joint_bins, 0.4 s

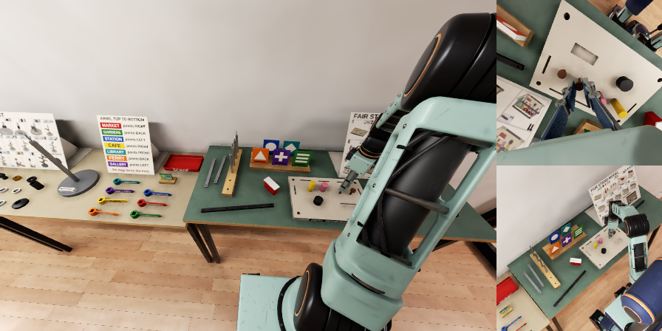R joints 23 26 -8 106 6 48 -79, 439 -230 74, 1 1 -100, -70 71 1, 18. Torso joints 280. Base. Camera 1 140 618, 70 4 -72, 6 -100 0

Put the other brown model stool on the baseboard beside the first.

128 129 128 128 128 127 128 16 128 128 128 128
